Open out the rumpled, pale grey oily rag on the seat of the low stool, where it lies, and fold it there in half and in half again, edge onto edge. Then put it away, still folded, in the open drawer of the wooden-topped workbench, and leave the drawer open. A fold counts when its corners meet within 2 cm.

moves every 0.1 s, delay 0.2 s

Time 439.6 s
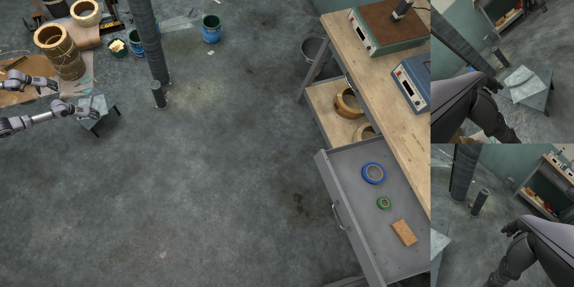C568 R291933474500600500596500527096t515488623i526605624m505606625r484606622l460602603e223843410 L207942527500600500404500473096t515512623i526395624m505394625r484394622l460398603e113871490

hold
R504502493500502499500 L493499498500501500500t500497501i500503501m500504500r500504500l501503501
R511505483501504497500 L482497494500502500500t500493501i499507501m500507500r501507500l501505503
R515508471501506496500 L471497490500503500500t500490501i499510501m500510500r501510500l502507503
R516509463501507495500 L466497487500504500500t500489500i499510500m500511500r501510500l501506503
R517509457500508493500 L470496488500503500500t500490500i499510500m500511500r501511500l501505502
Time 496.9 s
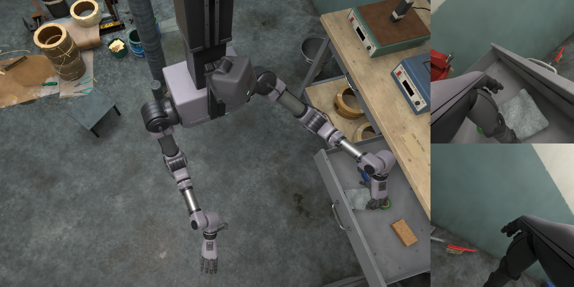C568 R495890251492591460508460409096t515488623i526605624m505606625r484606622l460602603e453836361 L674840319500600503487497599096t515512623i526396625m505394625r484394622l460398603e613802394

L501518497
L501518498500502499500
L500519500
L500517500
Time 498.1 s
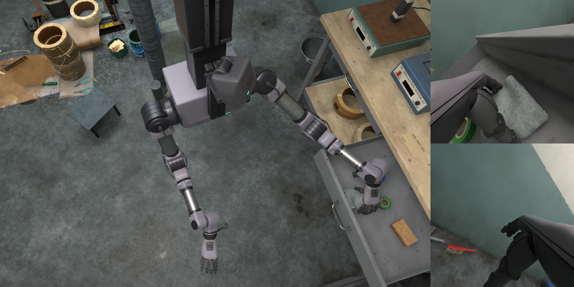C568 R495890251492591460508461408096t515488623i526605624m505606625r484606622l460602603e453836361 L675858317500600503496497600096t515512623i526396625m505394625r484394622l460398603e611801386

L500500503t500491501i499505500m500505500r500505500l501504502
L500500504499500500500i499508500m500509500r501508500l501506503
L499499504498500500500t500494500i499508499m500510500r501510500l502507504
L500499504497500500500t500495500i500503499m500505500r500504500l501505503
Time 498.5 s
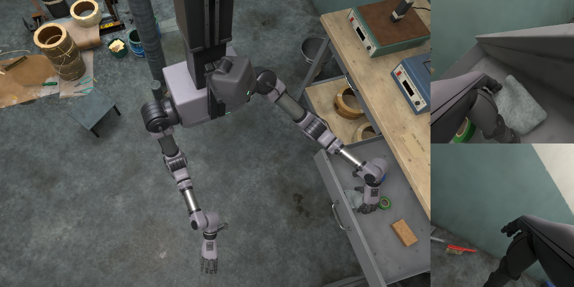C568 R495890251492591460508461408096t515488623i526605624m505606625r484606622l460602603e453836361 L675858318500600502495498600089t515504624i525402626m505399625r484399622l461402605e611802388

L500499504497500500500t500498500m500501500r500504500l501504502
L500499504497500500500t501481501i499509501m500505500r501506500l501506502
L500498503497500500500t501469499i499517501m500509500r501508500l501506502
L500499503498500500500t501477499i499513501m500508500r501507500
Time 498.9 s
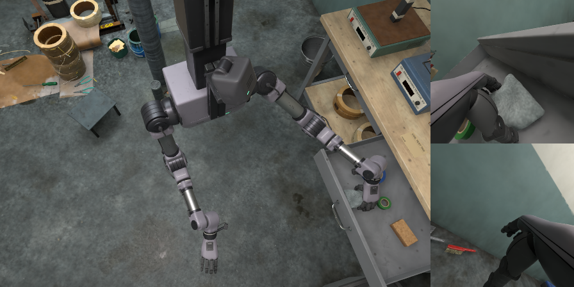C568 R495890251492591460508461408096t515488623i526605624m505606625r484606622l460602603e453836361 L675858320500600498496502600076t515497625i525408625m505405625r485406622l463408608e611804393

L500500502i499509499m500508500r501507500l501505501
L500501502t500497499i499508499m500510500r501508500l502508500
Lt499500500i500506499r501510500l502510500
Lt499501500m500506500r501511500l502510499
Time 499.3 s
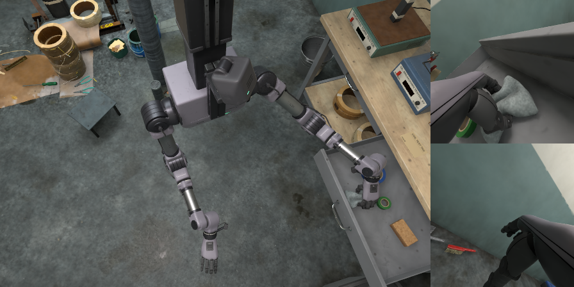C568 R495890251492591460508461408096t515488623i526605624m505606625r484606622l460602603e453836361 L674858320501600496496504600040t516475624i523423625m505416625r486416622l464417610e612804395

Li500502500m500504500r501510500l502508500
Lt500502500r501507500l501506500
hold
Lr500502500l500502500
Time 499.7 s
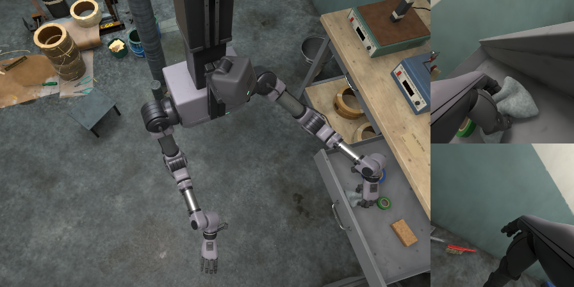C568 R495890251492591460508461408096t515488623i526605624m505606625r484606622l460602603e453836361 L675857321501600496496504600037t515477624i523426625m505423625r487428622l467428609e612804396

hold
Lt500501500i500499500m500499500r500500499l500499500
Lt500511502i501490502m500491501r499489502l498492500
Lt500526501i502480502m500478501r498478502l495477498
Lt500530499i503472499m500473500r498474501l494474495
Lt500523497i502479497m500480499r498481499
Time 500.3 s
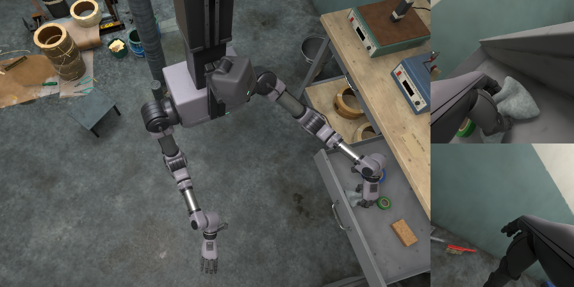C568 R495890251492591460508461408096t515488623i526605624m505606625r484606622l460602603e453836361 L674857321500600496496504600050t515485625i523420627m505418626r487423623l466424610e612804395

Li501488497r499485498l498490495
Lr499491498
hold
hold
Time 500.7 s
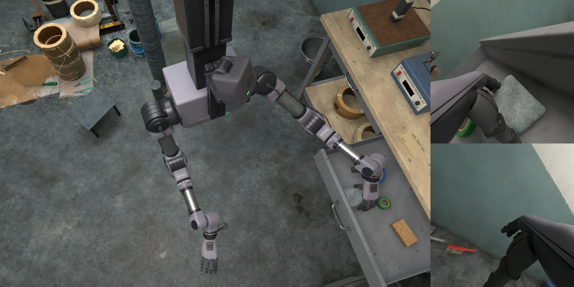C568 R495890251492591460508461408096t515488623i526605624m505606625r484606622l460602603e453836361 L674858321500600496496504600096t515512623i526395624m505394626r484397623l461401605e612804395

hold
hold
hold
hold
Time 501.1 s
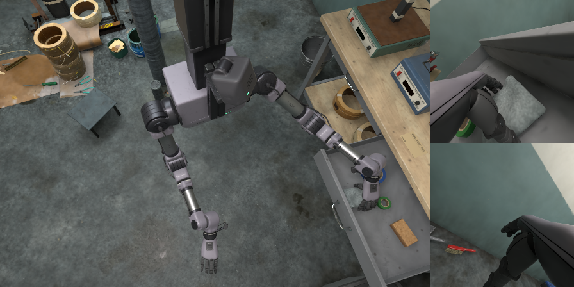C568 R495890251492591460508461408096t515488623i526605624m505606625r484606622l460602603e453836361 L674858321500600496496504600096t515512623i526394624m505394625r484394622l461400604e612804395

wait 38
L500500501
L500500502
L500500502
L500500502
L500500502
L500500502501500500500
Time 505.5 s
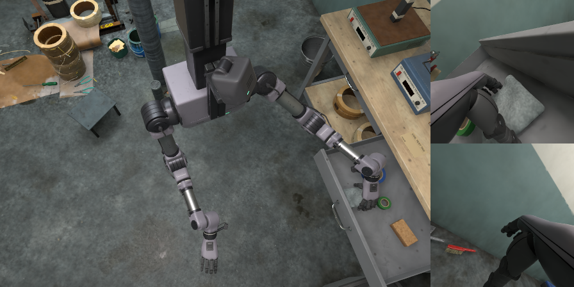C568 R495890251492591460508461408096t515488623i526605624m505606625r484606622l460602603e453836361 L674858321500600496496504600096t515512623i526394624m505394625r484394622l461400604e612805397

L500500502
L500500502
L500500502
L500500502
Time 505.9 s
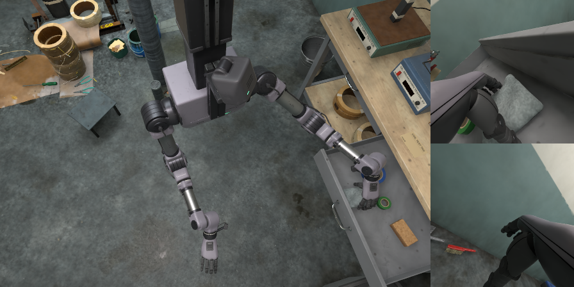C568 R495890251492591460508461408096t515488623i526605624m505606625r484606622l460602603e453836361 L674857322501600497496503600096t515512623i526394624m505394625r484394622l461400604e612805397

L500500502501500500500
L500500502
L499500502
L500500503
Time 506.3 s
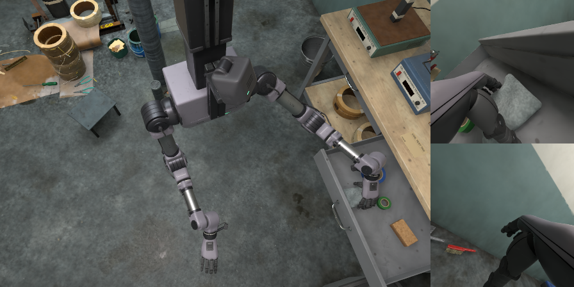C568 R495890251492591460508461408096t515488623i526605624m505606625r484606622l460602603e453836361 L674857323501600498496502600096t515512623i526394624m505394625r484394622l461400604e612805398

L500500503
L500500502
L500500502501500500500
L500500502
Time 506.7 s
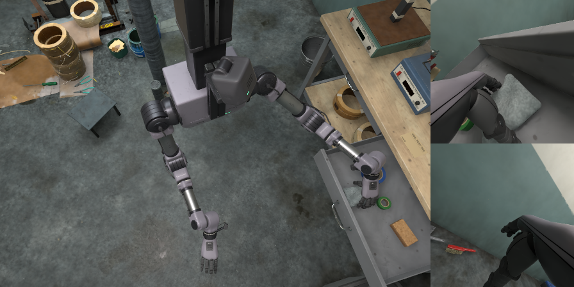C568 R495890251492591460508461408096t515488623i526605624m505606625r484606622l460602603e453836361 L674858324500600498496502600096t515512623i526394624m505394625r484394622l461400604e612805399

L500500502
L500500502
hold
hold
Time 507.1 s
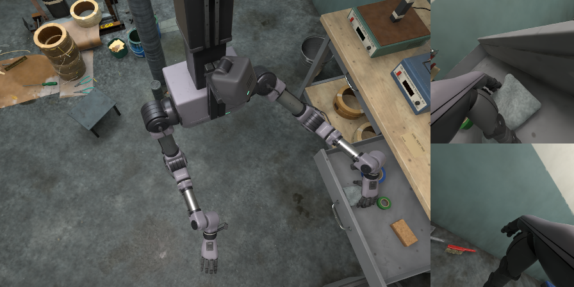C568 R495890251492591460508461408096t515488623i526605624m505606625r484606622l460602603e453836361 L674858325500600499496501600096t515512623i526394624m505394625r484394622l461400604e612806400

hold
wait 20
L500497494
L501493489
L501483489
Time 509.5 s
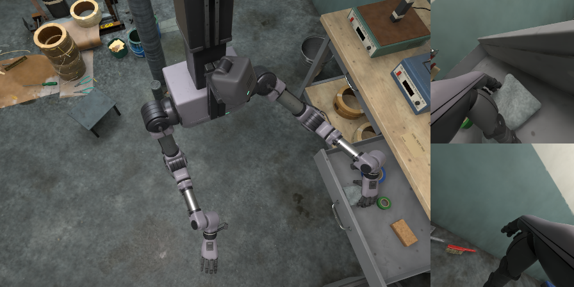C568 R495890251492591460508461408096t515488623i526605624m505606625r484606622l460602603e453836361 L674857325500600499496501600096t515512623i526394624m505394625r484394622l461400604e612805399

L500473493
L501466498500498500500
L502463502501496500500
L502460505501495501500
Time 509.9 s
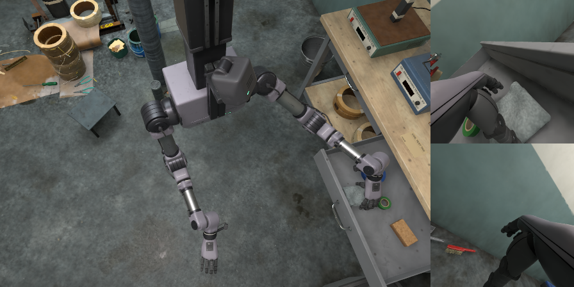C568 R495890251492591460508460408096t515488623i526605624m505606625r484606622l460602603e453836361 L674849321501600499495501600096t515512623i526394624m505394625r484394622l461400604e614803398

L502461507500493501500
L502461508500492500500
L502462508500493500500
L502464508500493501500
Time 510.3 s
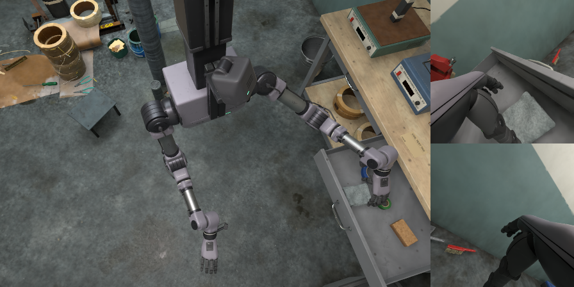C568 R495890251492591460508461408096t515488623i526605624m505606625r484606622l460602603e453836361 L675831323501600499486501599096t515512623i526394624m505394625r484394622l461399604e617800403

L503466507500493501500
L502473505501495500500
L501480504501496500500
L501489502
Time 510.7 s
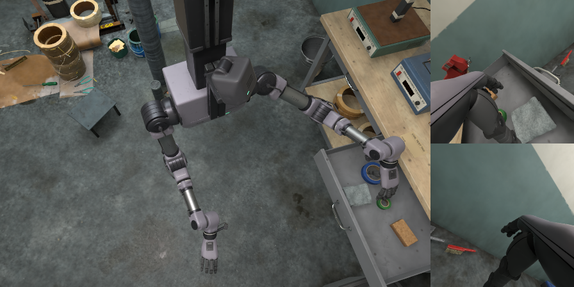C568 R495890251492591460508461408096t515488623i526605624m505606625r484606622l460602603e453836361 L676817326500600499477501597096t515512623i526394624m505394625r484394622l461399604e620796406

hold
L500500500
hold
hold
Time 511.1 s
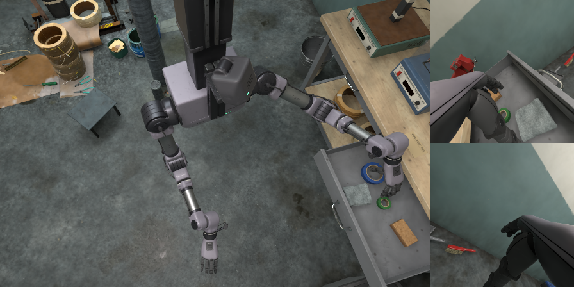C568 R495890251492591460508461408096t515488623i526605624m505606625r484606622l460602603e453836361 L677812327500600500473500596096t515512623i526394624m505394625r484394622l461399604e621794406

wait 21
L499507497500501500500t500494502i499505502m500501500r500502500l500502501
L498515494501502500500t500490502i499509502m500505500r500505500l501505502
L496520493t500487501i499511501m500508500r501508500l501507503
L497520493501502500500t500488500i499510500m500510500r501510500l501507503
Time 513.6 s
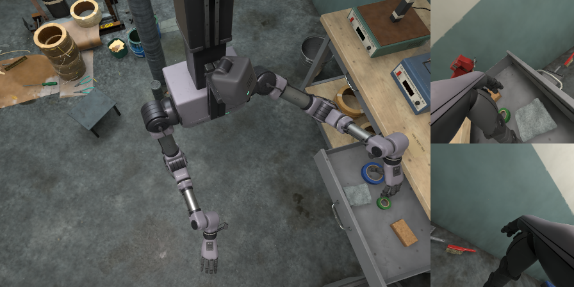C568 R495890251492591460508461408096t515488623i526605624m505606625r484606622l460602603e453836361 L676814327500600501474500597096t515510624i526397625m505394625r484395622l461401605e620796405

L497520494502502500500t500491499i499508499m500510500r501511500l501506502
L497520493502502500500t500491500i499509500m500511500r501511500l501505501
L497520493501502500500i499510500m500511500r501510500l501505500
L497520493501503501500t500493500i500504500m500511500r500505500l501504500
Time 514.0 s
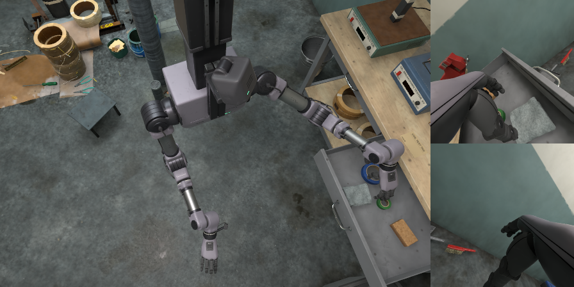C568 R495890251492591460508461408096t515488623i526605624m505606625r484606622l460602603e453836361 L675823324500600503477497597071t515495624i524411626m505407625r485408622l463412609e617799401

L497520493i500504500m500505500r500505500l501504500
L497520493502502500500t500501500i500500499m500500499r500504500
L497520493502502500500t500493499i500506499m500502499
L497519492501502500500t499500500i500501500m500502500r500501500
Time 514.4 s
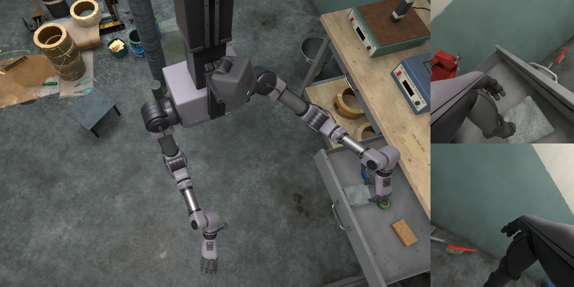C568 R495890251492591460508460408096t515488623i526605624m505606625r484606622l460602603e453836361 L674832321499600505480495598055t515487624i524418626m505418625r486416622l465418610e614801396

L498519493501502500500t500493499i500503500r500501500
L497520493501503500500t500502500i500499500
L497519493501502500500i500499500
L497517494502502500500
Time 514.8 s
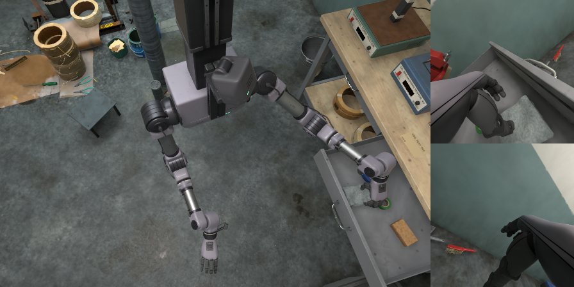C568 R495890251492591460508460408096t515488623i526605624m505606625r484606622l460602603e453836361 L672840318499600507484493598049t515484624i523421625m505419625r486419622l465419610e612803391

L498514495
L499511496
L499510498500501500500
L500510500
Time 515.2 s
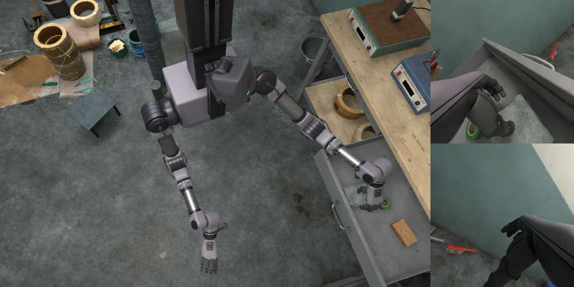C568 R495890251492591460508460409096t515488623i526605624m505606625r484606622l460602603e453836361 L671847315499600509486491599052t515486624i524420625m505419625r486419622l465419610e610803387

L500509500
L500509500
L500510500
L500510500
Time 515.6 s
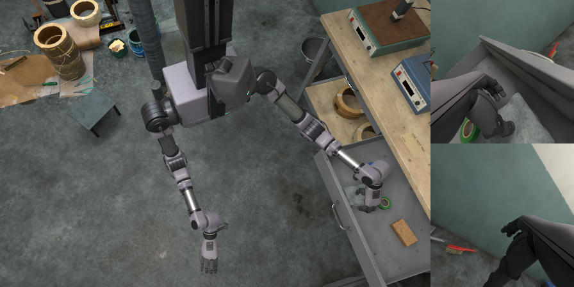C568 R495890251492591460508461408096t515488623i526605624m505606625r484606622l460602603e453836361 L671851315499600509487491599052t515486624i524420625m505419625r486419622l465419610e609803386

L500509500
L500509500
L500509500
L500508500
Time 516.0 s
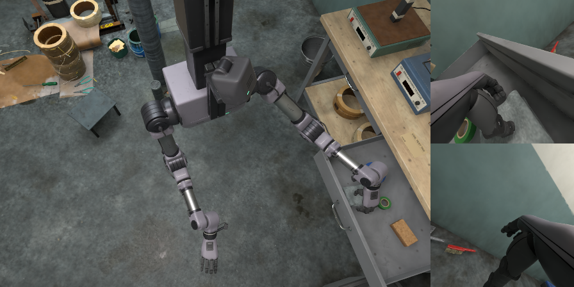C568 R495890251492591460508461408096t515488623i526605624m505606625r484606622l460602603e453836361 L671856315499600509487491599052t515487624i524420625m505419625r486419622l465419610e608803385

hold
hold
L499503501t499499501
hold
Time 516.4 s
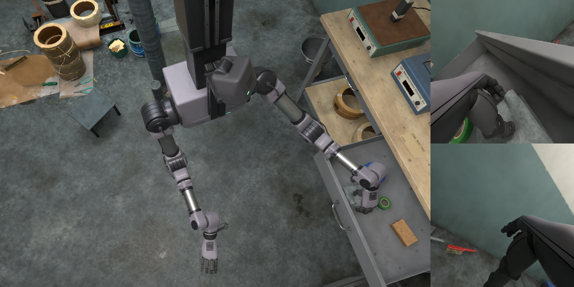C568 R495890251492591460508461408096t515488623i526605624m505606625r484606622l460602603e453836361 L671858315499600509487491599053t516488624i524420625m505419625r486419622l465419610e608803384

L499503501500500500500
L500504500503500500500
L500505499505500500500
hold
L499504500501500500500
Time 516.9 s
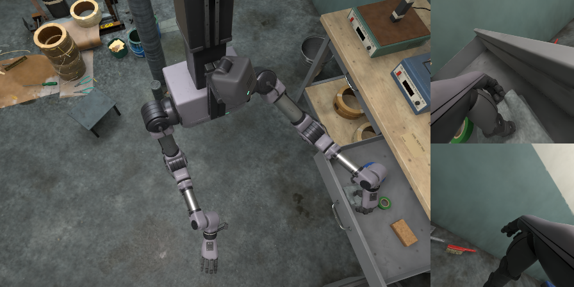C568 R495890251492591460508460408096t515488623i526605624m505606625r484606622l460602603e453836361 L672858315498599513487487598053t515488625i523420625m505420625r486419622l465419610e608801381

Lt499498500
Lt499497500
Li499508500m500507500r501507500
Li499510501m500511501r501512501
Lr501512500
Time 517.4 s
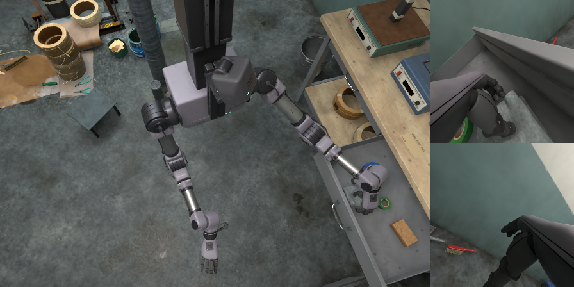C568 R495890251492591460508460408096t515488623i526605624m505606625r484606622l460602603e453836361 L672858314499599514487486598053t515488625i523421625m505420625r486419622l465419610e608800380

L499504502i499506501r501511500
Li500504500
hold
hold
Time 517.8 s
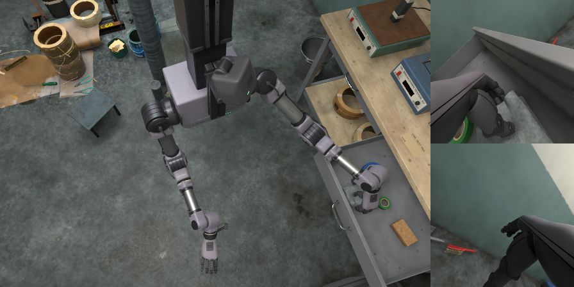C568 R495890251492591460508460408096t515488623i526605624m505606625r484606622l460602603e453836361 L672858314499599514487486598043t514488625i522430626m505431626r488434622l465419610e608800380

Li500504500
Li500505500
Li499506500
Li499505499
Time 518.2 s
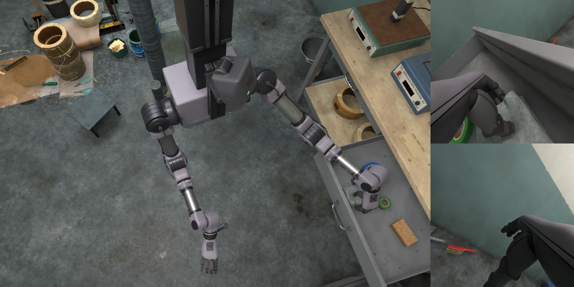C568 R495890251492591460508460408096t515488623i526605624m505606625r484606622l460602603e453836361 L672858314499599514487486598040t514488625i522435626m505431626r488436622l465419610e608800380

Li500505499m500502500
hold
Li500502500m500503500
Lm500504500
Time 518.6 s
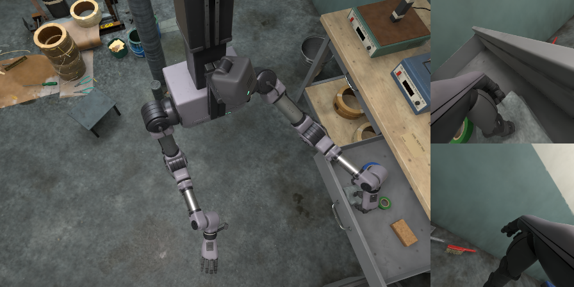C568 R495890251492591460508460408096t515488623i526605624m505606625r484606622l460602603e453836361 L672858314499599514487486598036t514487625i522440625m505432626r488436622l465419610e608800380

L499503502499500500500m500505500
L499501502493500499500
L499499503487500499500
L499497505485500498500
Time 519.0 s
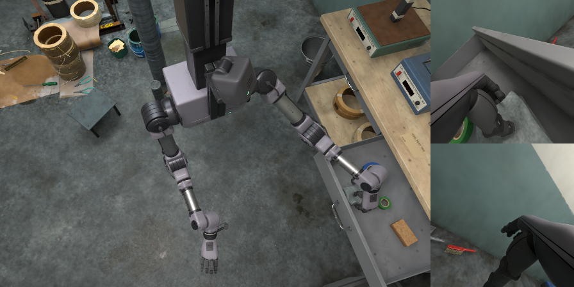C568 R495890251492591460508460408096t515488623i526605624m505606625r484606622l460602603e453836361 L672858314499599513487487598033t514487625i521441625m505437626r488436622l465419610e608801380

L499497504486500498500
L499499501490500499500
L499501500
hold
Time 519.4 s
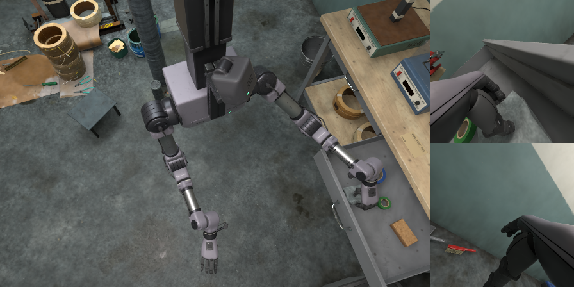C568 R495890251492591460508461408096t515488623i526605624m505606625r484606622l460602603e453836361 L672856315502600493486508599032t514487625i521441625m505438626r488436622l465419610e609808396

hold
Li499510497m500507499r501507500
Li499513494m500517491r501517492
Lr501517492
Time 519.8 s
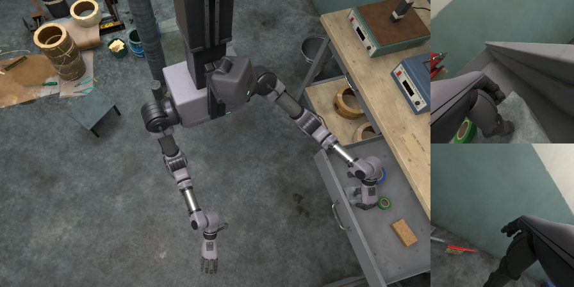C568 R495890251492591460508461408096t515488623i526605624m505606625r484606622l460602603e453836361 L672856315502600492486508599030t514487625i521444625m505440626r488437622l465419610e609808396

Li500506496m500510493r501512493
Li500503497m500503497r500505497
hold
Li500501499r500501499
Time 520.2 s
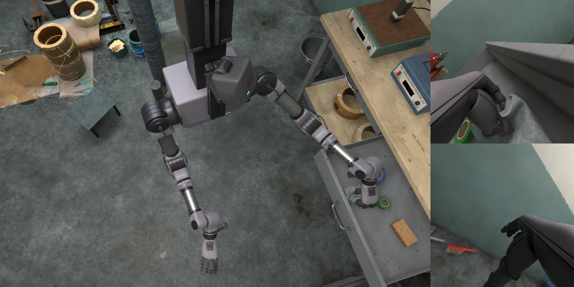C568 R495890251492591460508461408096t515488623i526605624m505606625r484606622l460602603e453836361 L672856315502600492486509599016t514487625i520456618m505455617r489455614l465419610e609808396

hold
hold
hold
hold
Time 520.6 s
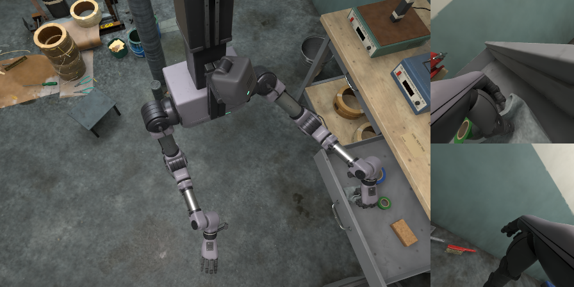C568 R495890251492591460508461408096t515488623i526605624m505606625r484606622l460602603e453836361 L672856315502600492486509599016t514486625i520456618m505456616r489456613l465419610e609808396

hold
hold
hold
L499502503497500500500t501489500i501487506m500488507r499489506
L499502506494501500500t501486500i502481508m500482510r498481509l501504500
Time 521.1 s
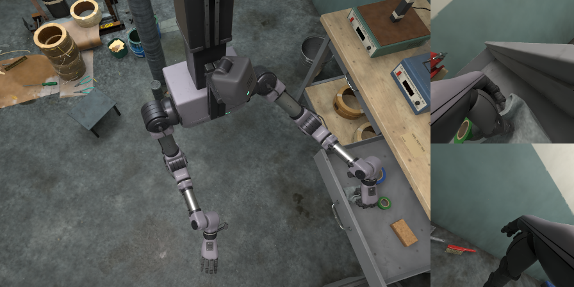C568 R495890251492591460508461408096t515488623i526605624m505606625r484606622l460602603e453836361 L672856315502600492486509599016t514486625i520456618m505456616r489456613l465419610e609808396

L499503508492501499500t501485499l501507500
L498503509491500499500t501490499i500496502m500497503r499492503l502509500
L497502508491500499500t501486497i500506499m500505499r500502501l502510500
L497502507492500499500t501486496i499509498m500506498r501508500l502510500
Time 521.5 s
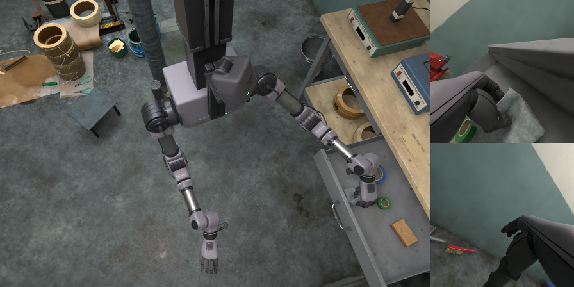C568 R495890251492591460508461408096t515488623i526605624m505606625r484606622l460602603e453836361 L671856317503598482487519597018t515472624i522439625m505439626r488438621l466425610e610810405

L498502506493500500500t501492498i500505499r501509500l502511500
L499501505495500500500t501498500i500502500m500502500l502511500
L499501503497500500500t501501501i500501500m500501500l502511500
Lt501502501i500501500r500502500
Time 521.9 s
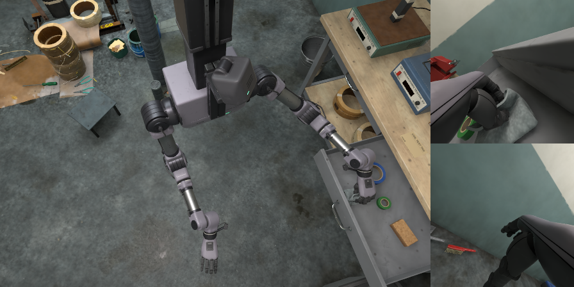C568 R495890251492591460508461408096t515488623i526605624m505606625r484606622l460602603e453836361 L671856319504596472487528595006t515464623i521443625m505443625r489446622l469439610e611810413

L499502501m500502500r500502500l501505499
hold
Lr500502500l500502500
hold
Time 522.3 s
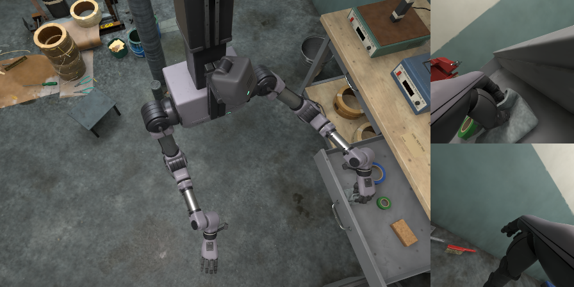C568 R495890251492591460508460408096t515488623i526605624m505606625r484606622l460602603e453836361 L671855319504596471487529595008t515466623i521443625m505443626r489448622l471447609e611810414

L499502501501500500500t500501501
L500503500506500501500t500502501i500499500m500499500r500498500l499498500
L500503498512500502500t500504501i500496500m500495500r499491500l498492500
L500504496516500502500t500505501i501493500m500493500r499486500l497488500
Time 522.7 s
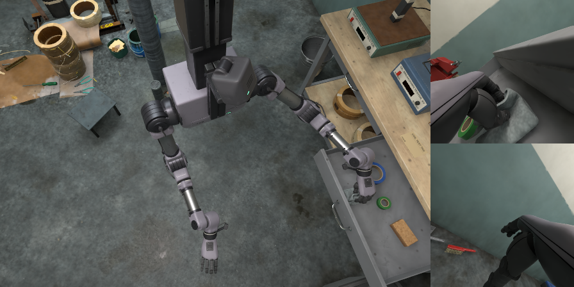C568 R495890251492591460508461408096t515488623i526605624m505606625r484606622l460602603e453836361 L671856319504597474487526596008t515465624i521442625m505443626r489448622l471447609e611810412

L500504495520500503500t500506501m500493500r499489499l498493500
L500505495521500503500m500495500r499493499l499494500
L499505496520500503500t499506501r500498500
L499504497516500502500t499506501m500500499
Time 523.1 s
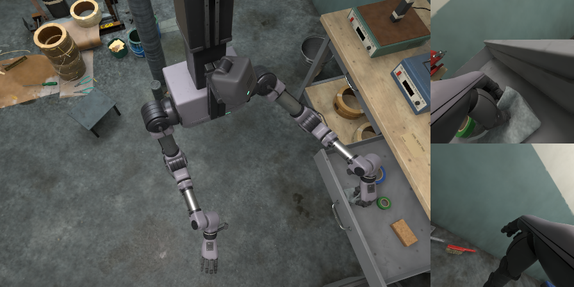C568 R495890251492591460508460409096t515488623i526605624m505606625r484606622l460602603e453836361 L671857318500600500487500599017t516467624i522436625m505435626r488435621l469437609e609807395

L499503498512500501500t499506501m500501500r500501500
L498503500507500500500t499505500m500501500r500501500
L498502501503500500500
L499502502
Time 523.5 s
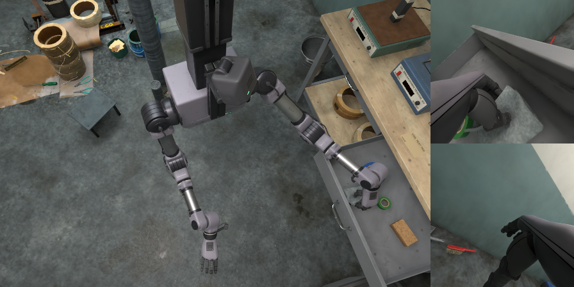C568 R495890251492591460508460409096t515488623i526605624m505606625r484606622l460602603e453836361 L671857317498598517487483598020t515471624i522436625m505435625r488435622l468435610e608802383

Lt500503501
Lt501498500i500501500m500501500r500503500l501503500
Lt501491498i500504499m500502499r501506500l501506500
Lt502489497i499507500m500507500r500504500
hold
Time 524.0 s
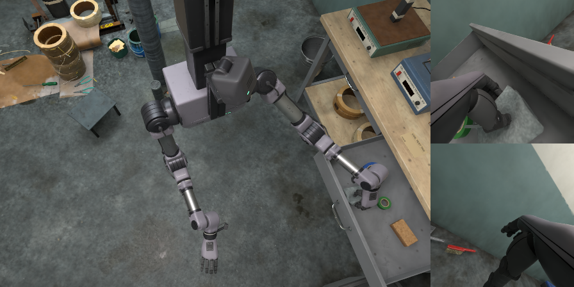C568 R495890251492591460508460408096t515488623i526605624m505606625r484606622l460602603e453836361 L671857318498598519487481597020t515471624i522437625m505437625r488437622l468436610e608801382

hold
Li500502500
hold
hold
